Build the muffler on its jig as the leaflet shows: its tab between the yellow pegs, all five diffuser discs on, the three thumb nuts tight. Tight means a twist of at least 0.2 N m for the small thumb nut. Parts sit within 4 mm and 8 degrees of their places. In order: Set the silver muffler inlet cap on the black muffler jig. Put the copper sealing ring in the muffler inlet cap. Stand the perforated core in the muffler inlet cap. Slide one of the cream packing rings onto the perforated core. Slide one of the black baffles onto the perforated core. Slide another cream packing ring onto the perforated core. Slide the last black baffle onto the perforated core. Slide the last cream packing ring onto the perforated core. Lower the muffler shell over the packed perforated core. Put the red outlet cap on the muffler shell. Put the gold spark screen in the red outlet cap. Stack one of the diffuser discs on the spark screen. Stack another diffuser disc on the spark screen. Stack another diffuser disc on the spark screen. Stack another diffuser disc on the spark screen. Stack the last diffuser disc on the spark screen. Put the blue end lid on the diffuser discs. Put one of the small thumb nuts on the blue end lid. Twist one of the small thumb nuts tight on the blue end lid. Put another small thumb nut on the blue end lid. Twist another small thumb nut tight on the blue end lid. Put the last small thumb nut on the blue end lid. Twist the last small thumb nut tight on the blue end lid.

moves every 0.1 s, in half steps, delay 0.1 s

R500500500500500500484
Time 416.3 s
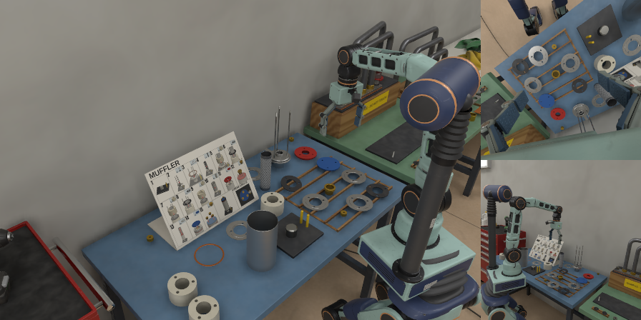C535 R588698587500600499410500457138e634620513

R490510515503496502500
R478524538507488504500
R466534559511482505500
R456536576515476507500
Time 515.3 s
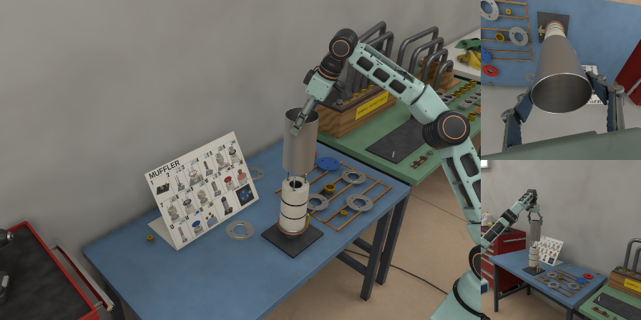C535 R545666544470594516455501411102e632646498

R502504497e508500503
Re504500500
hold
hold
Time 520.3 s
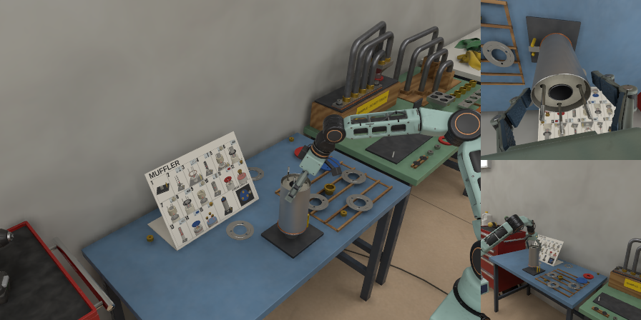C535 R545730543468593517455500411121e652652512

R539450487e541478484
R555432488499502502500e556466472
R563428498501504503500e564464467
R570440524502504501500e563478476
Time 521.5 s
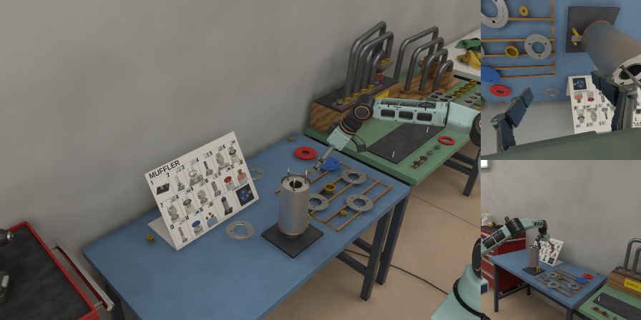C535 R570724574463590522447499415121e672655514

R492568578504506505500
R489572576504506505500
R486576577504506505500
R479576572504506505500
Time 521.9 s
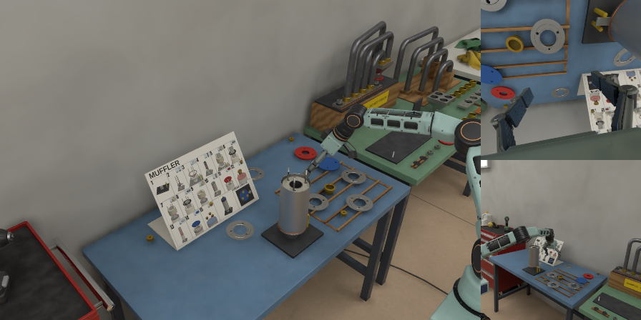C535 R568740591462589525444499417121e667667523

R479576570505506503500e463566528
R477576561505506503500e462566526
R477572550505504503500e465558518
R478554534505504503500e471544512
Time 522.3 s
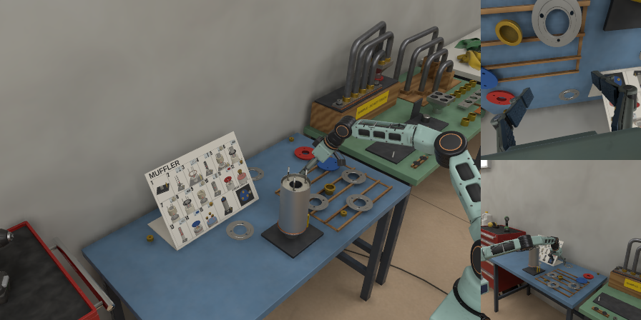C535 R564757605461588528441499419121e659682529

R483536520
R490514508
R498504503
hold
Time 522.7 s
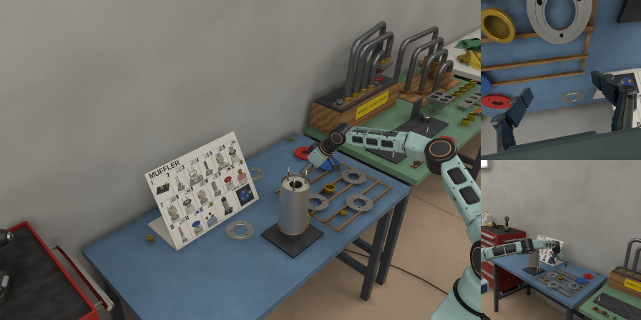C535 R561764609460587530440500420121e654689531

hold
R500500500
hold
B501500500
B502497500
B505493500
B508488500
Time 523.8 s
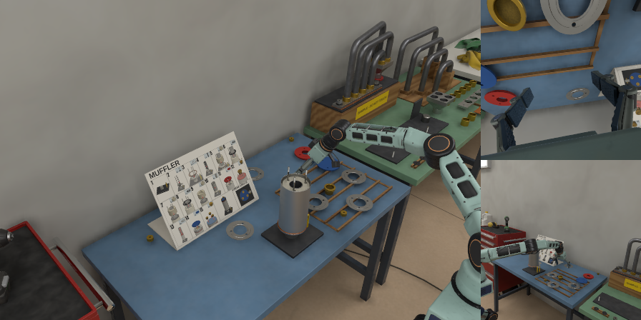C535 R563764618460587530440500420121e656689540

B521469500
B522467500
B523465499
B524464499
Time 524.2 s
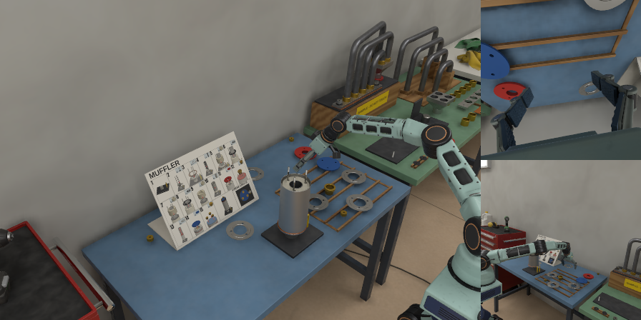C535 R567764634460587530440500420121e660689555

B524463500
B524464500
B524464499
B523465499
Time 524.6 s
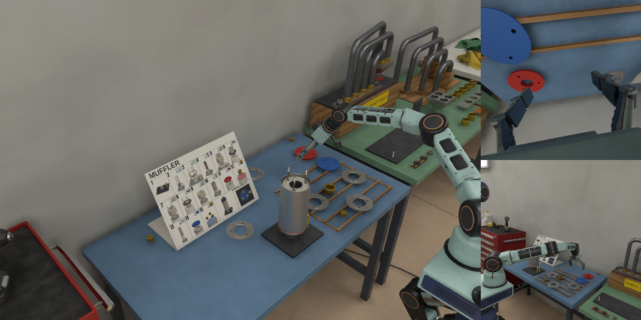C535 R572764652460587530440500420121e665689574

B521468500
B519471500
B518474500
B516477500
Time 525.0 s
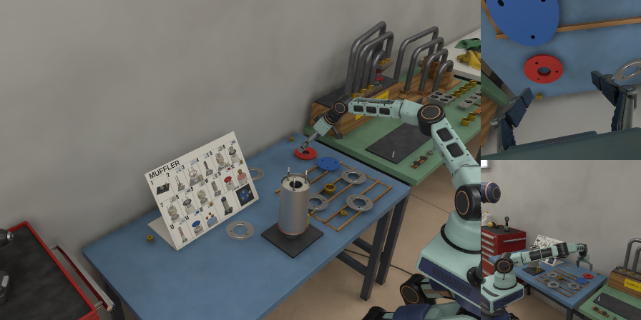C535 R576764669460587530440500420121e669689591

B513481500
B510485499
B506491499
B503496500
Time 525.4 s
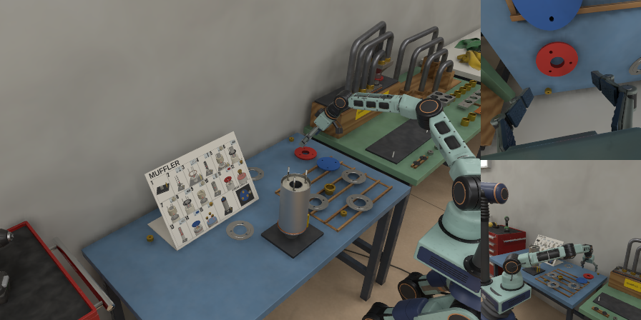C535 R578764680460587530439500420121e671689601

hold
hold
hold
R498504499
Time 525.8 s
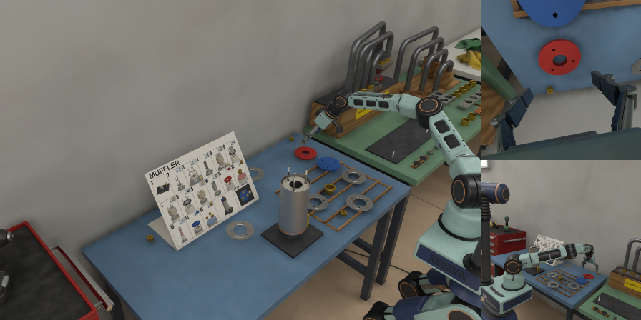C535 R579764681460587530439500420121e671689602

R491530499
R484556499
R486568500
R493566500
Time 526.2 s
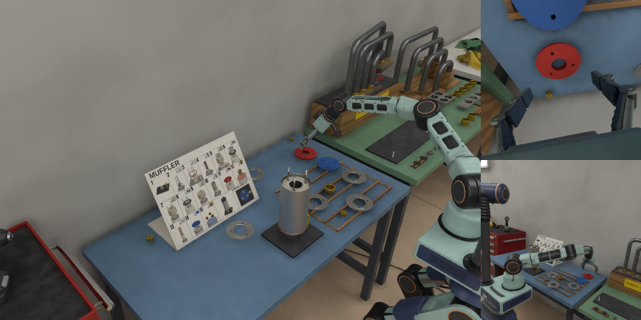C535 R577770681460587530439500420121e669692603

R497548501
R498530499
R500514500
hold
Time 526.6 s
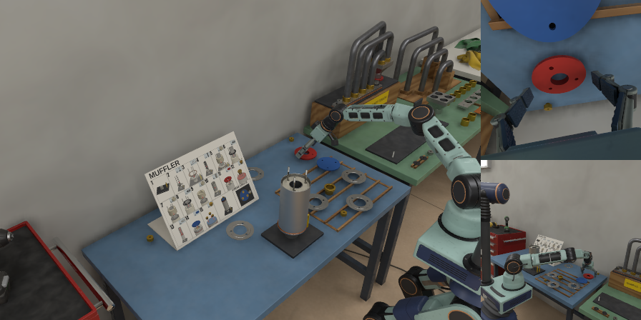C535 R576781681460587530439500420121e667698604

hold
hold
R500500500500500500480
hold
hold
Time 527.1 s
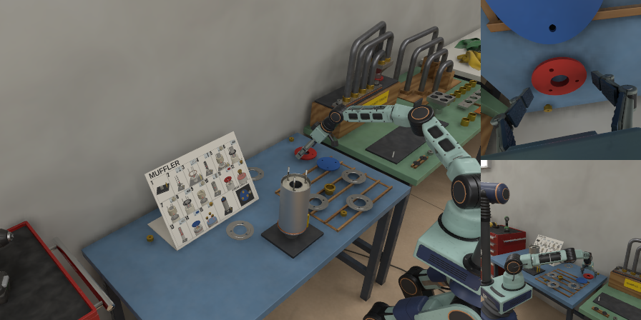C535 R576782681460587530439500420120e667698604

hold
hold
hold
R499484494500498500495
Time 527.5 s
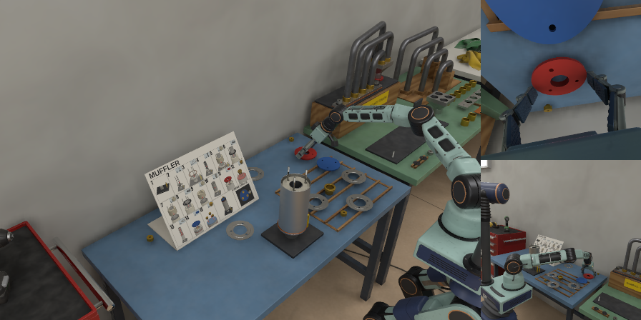C535 R576782681460587530439500420105e667698604

R496454481e514470497
R492426461500498500500e522448492
R486414441500494500500
R483418427500490500500
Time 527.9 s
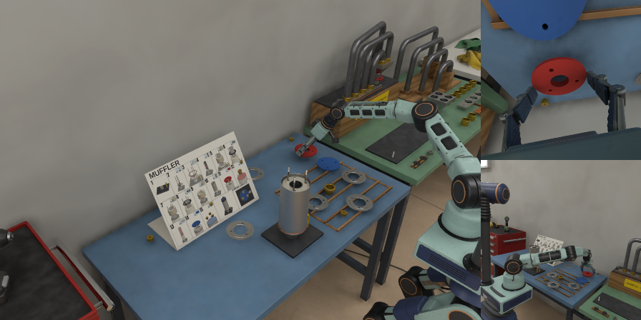C535 R575773677460586530440500420105e670692603

R481422419498488499500
R482426414498486499500
R478430412497486501500e520448480
R478434409497486501500e519454479
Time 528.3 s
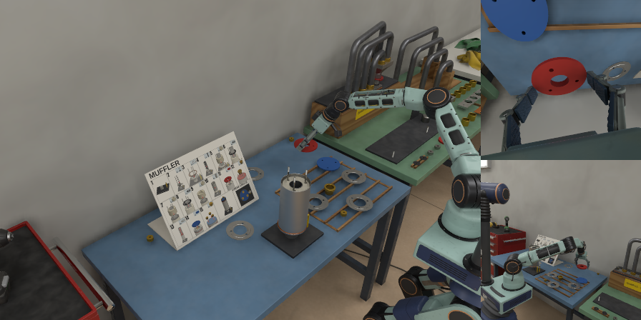C535 R571756660458586527447501415105e675676598

R479438410498484499500e514456478
R479438408500484500500e511456476
R480438409500484500500
R478440405497484501500
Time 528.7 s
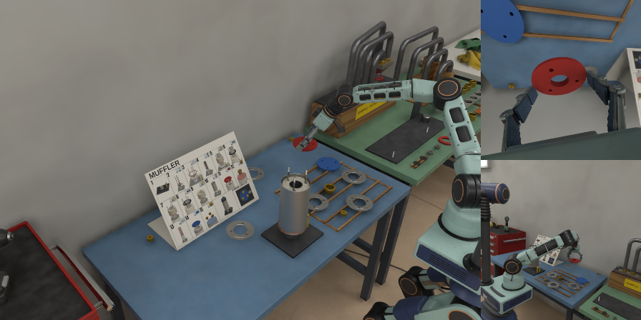C535 R566742640455586522457501410105e678665593

R479442408498484499500
R477442407498484499500e501470479
R478442405497484501500
R478444405499484502500
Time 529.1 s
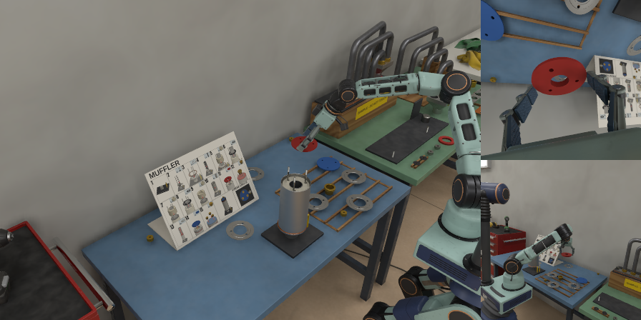C535 R562729620453587517467501405105e679657587

R478446405500482500500
R476446404500482500500
R477446402498484499500e489480481
R477446402498484499500e486482481
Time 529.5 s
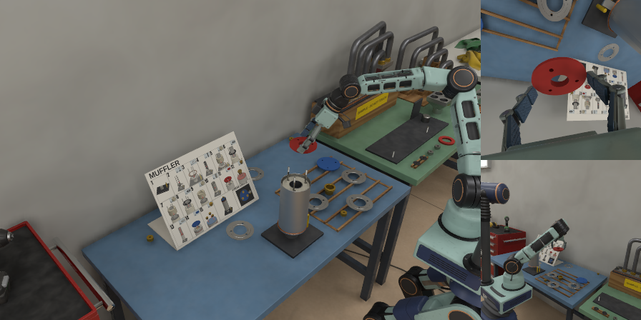C535 R557718599451586511480501402105e678650581

R478448405500484500500e484482480
R478448405499486502500
R479450403499486502500
R479450400500486500500
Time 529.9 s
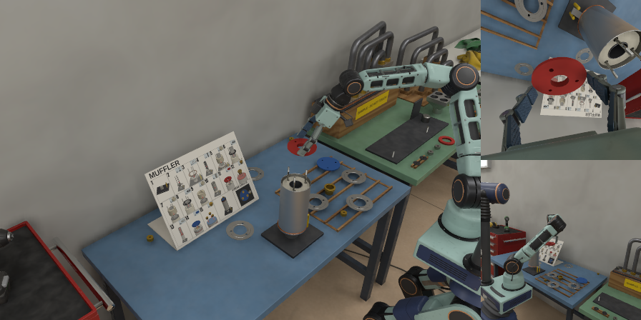C535 R552706578450587505491500400105e675645576

R477450402498486499500
R476452404498488499500e466486478
R479458408500490500500e469488478
R482470421499490502500e474488478
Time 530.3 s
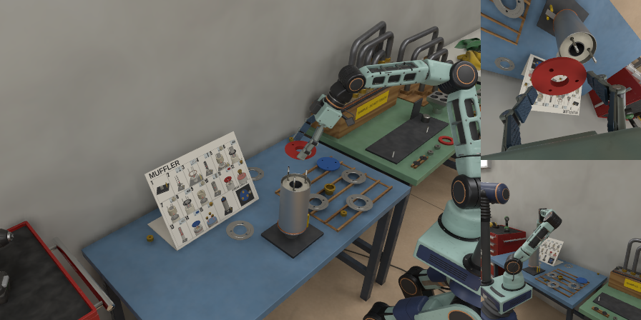C535 R547695556451587500501500400105e668641570

R490488449499494502500e485492486
R495502475
R498510492
R501510498500498500500
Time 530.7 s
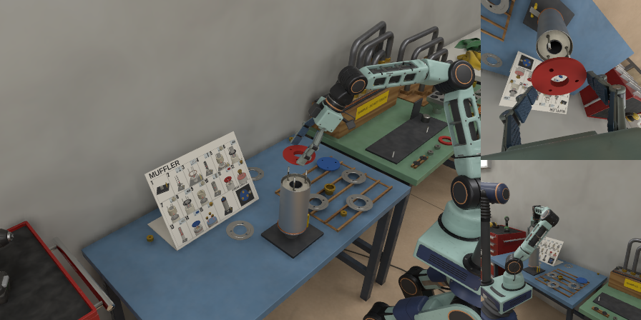C535 R545692544450587498505500400105e664639567

hold
hold
R500498500
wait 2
R499526502
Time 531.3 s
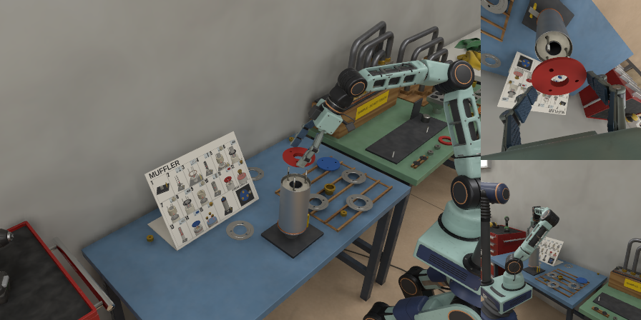C535 R545694544450587497506500400105e664639567

R498550503501502503500
R497552505
R501540503
R502532501
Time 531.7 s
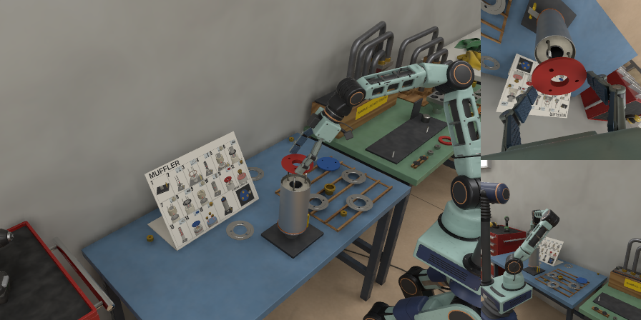C535 R544702544449586498505500400105e665639568

R500524500
R500528500e495508508
R500538500
R500544500
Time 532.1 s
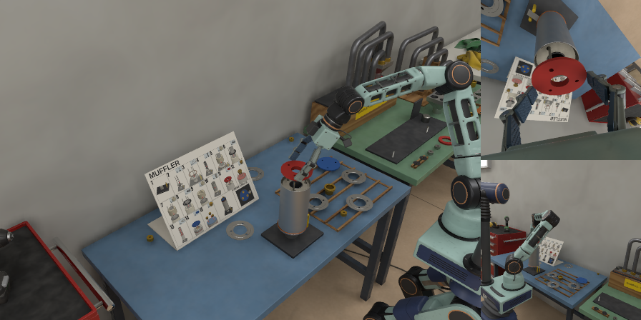C535 R544709544449586498505500400105e664640569

R501544498
R503534499
R502522501
R502510501
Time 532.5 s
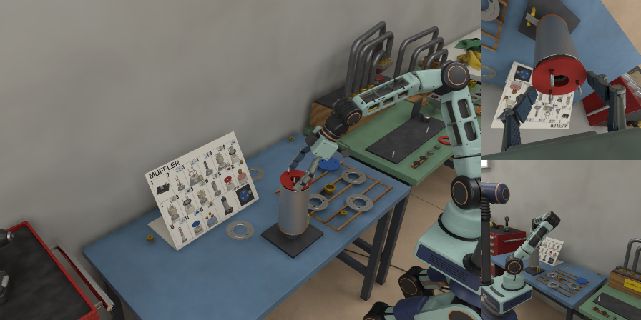C535 R544718544449586498505500400105e663641569

hold
hold
hold
R500500500500500500515
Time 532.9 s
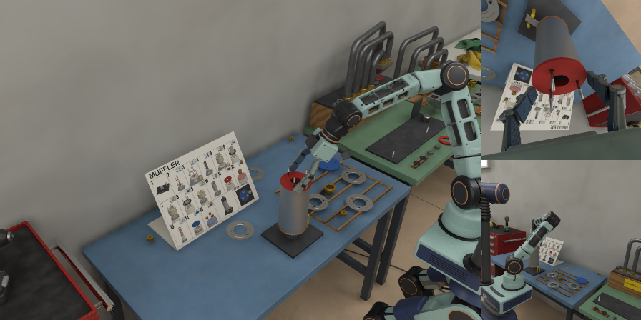C535 R544719544449586498505500400105e662641570

R500498500
hold
R503496502
R525486509
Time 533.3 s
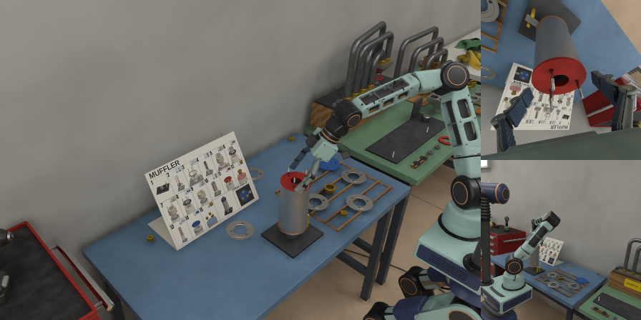C535 R544719544449586498505500400120e663641570

R552476519e555496507
R570478538499506497500e572498511
R576490556500510493500e571500508
R575504568499514490500e567502507
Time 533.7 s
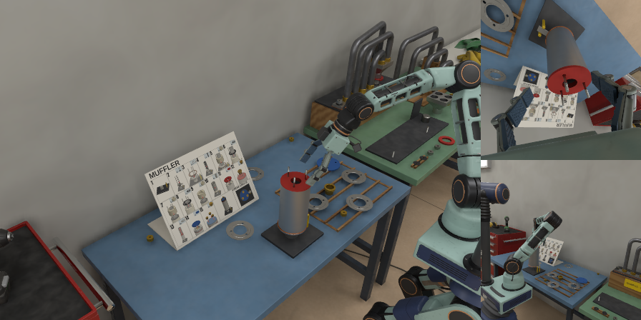C535 R556715551450587499502500400120e673640571

R569514573499516490500e555506507
R563524579499516490500
R562530578500518488500
R559536578499520487500
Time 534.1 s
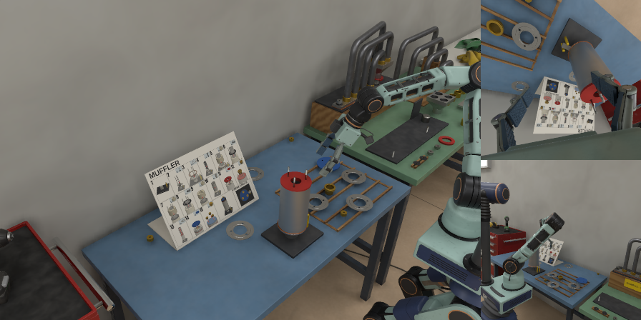C535 R571718567456590504490500400120e687641572

R554542578499520487500e523510508
R552548579498520489500
R549552575498520489500
R545556570498518489500
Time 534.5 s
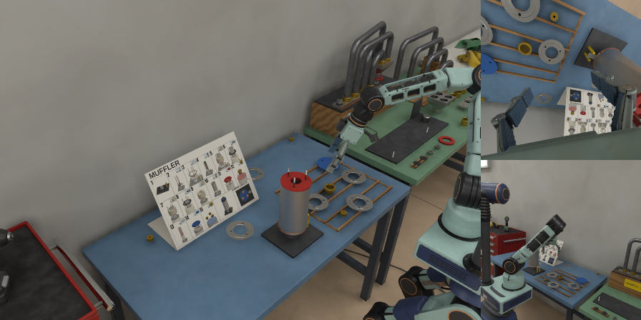C535 R583728584464593508475499403120e693644574

R541562569498518489500
R537568564499518490500e494518520
R534574558498518492500
R530576546498516492500
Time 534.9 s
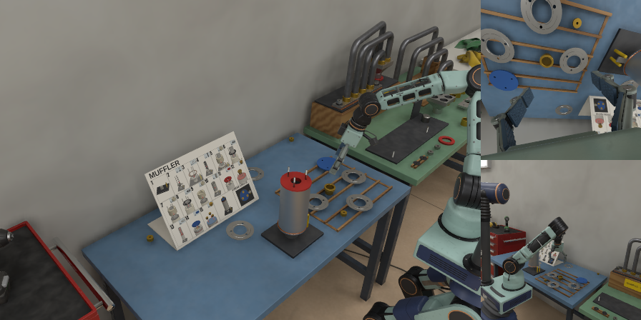C535 R592743598473596510463500407120e693647577

R523574534497512493500
R513556520500508496500
R508538510499506497500e489512514
R502516501e495508508
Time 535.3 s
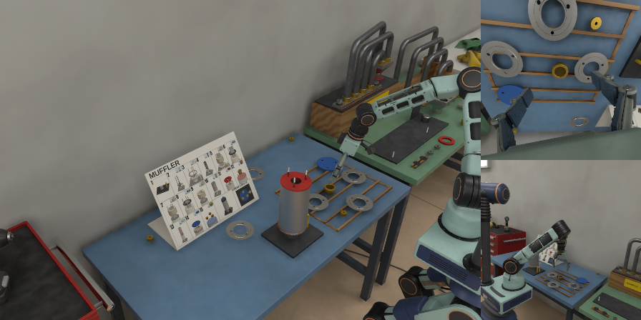C535 R596757605478597511455500411120e690651582

Re499502502
R500500500
hold
hold
R493528503500500500460
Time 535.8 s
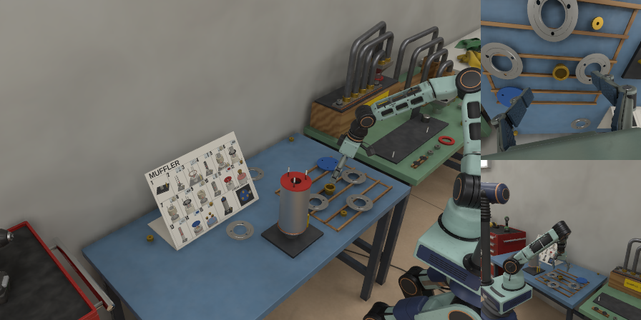C535 R596758605478597511455500411120e689652583

R488556507500500500460
R488566507500500500460e474528526
R493560503502500501460e479526522
R497546501502500501468e484518514
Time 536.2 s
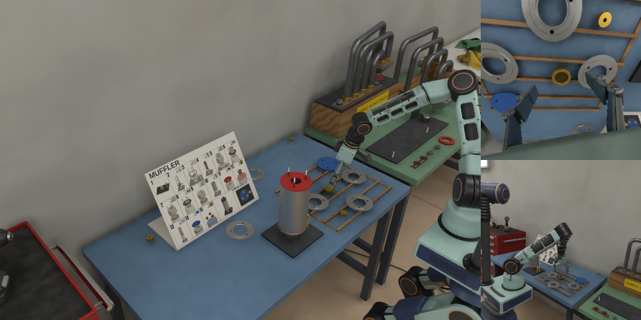C535 R594768606479597510455500411095e685656587

R500530500e490512508
hold
R500502500
hold
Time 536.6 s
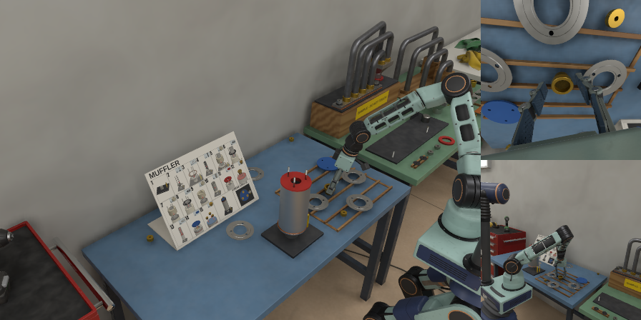C535 R594775606478597511455500411063e683660589

hold
hold
R500500500500500500479
hold
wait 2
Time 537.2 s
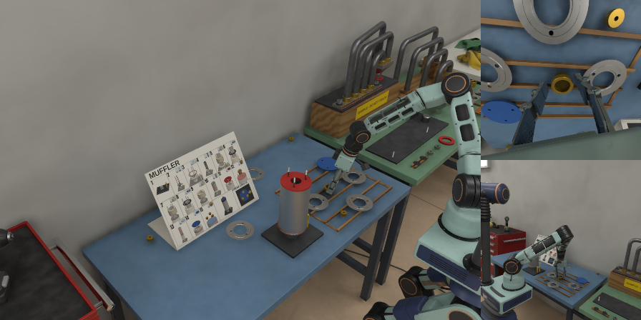C535 R594775606478597511455500411054e683659589

hold
hold
R498496499500500500496
R496470495
R494438491
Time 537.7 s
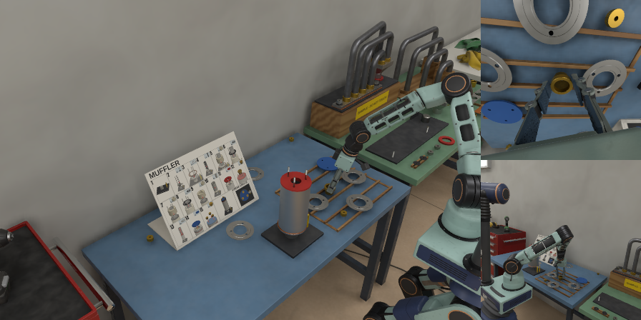C535 R594775606478597511455500411045e682659589

R489418484500494500500e517470478
R482408476500490500500e517474478
R476406468498486499500e510476478
R472408463498484499500e503478481
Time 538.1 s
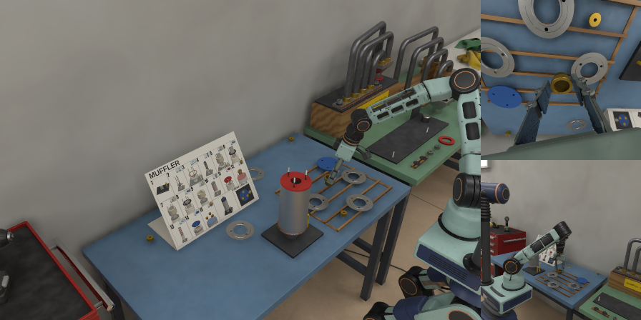C535 R591758603478597511458500409045e686653584

R468410461500482500500e499480483
R467412459500480500500e494484484
R466416457500480500500e489486488
R464416453500480500500e483486489
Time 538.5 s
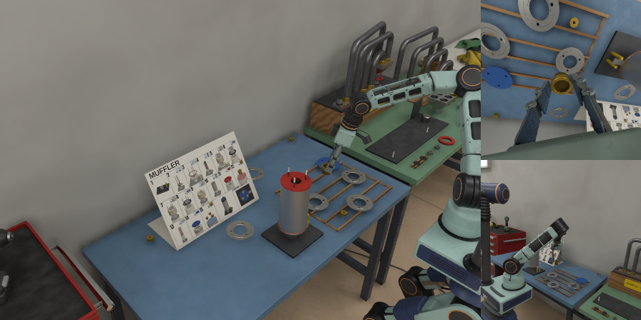C535 R585738594477597507471500404045e685648580

R463418450500480500500e477488488
R462422449500480500500e472490489
R458424447500480500500
R456424443500478500500
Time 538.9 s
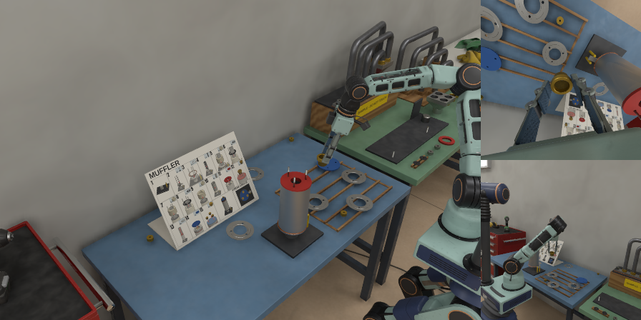C535 R577720583476597504486501401045e681645577

R456430443500478500500
R454432442499480502500
R451438435499482502500e447496487
R449442431500482500500e440500485
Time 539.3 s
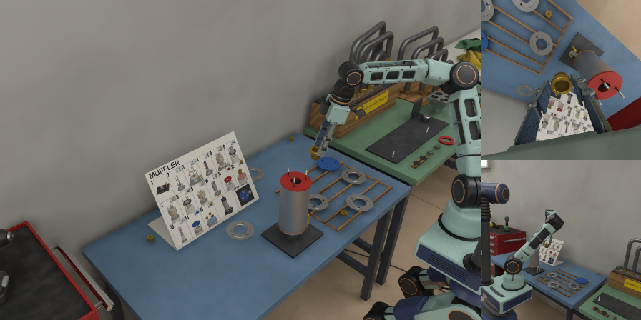C535 R567704570476597500502500400045e671643573

R444450428500482500500e435500479
R444462428500482500500e434500477
R447480430499486502500e439502477
R452496438501488503500e448506481
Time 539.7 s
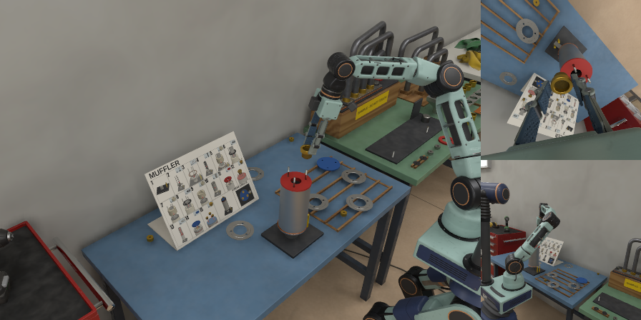C535 R555693555477597496516500401045e657643569

R468510458501492503500
R482516476499496502500
R493516493
R498512499
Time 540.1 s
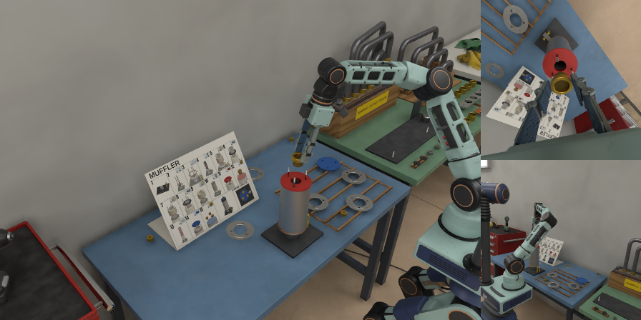C535 R548694545477597495522500403045e648644566

hold
hold
hold
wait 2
R500526500502500501500
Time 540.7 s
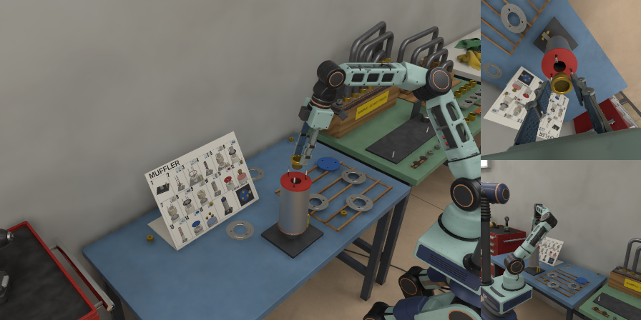C535 R547696545476597495522500403045e648644567

R502552501
R502558501501500503500
R500550500e505510518
R500538500e500512514
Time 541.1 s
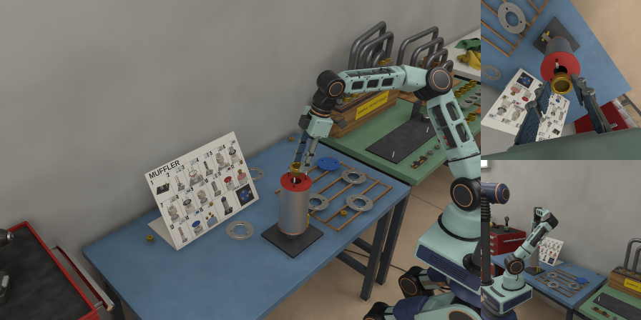C535 R548705545475597495522501403045e650645568

R500526500e500508507
R503522499e500504504
R500522500e500504504
R500524500e498506506
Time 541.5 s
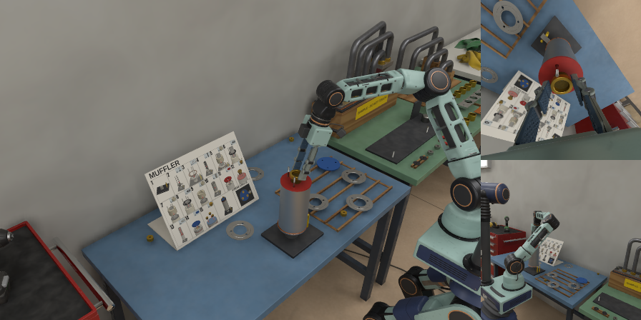C535 R548712545475597495522501403045e650647571

R501522498
R500514500
hold
hold
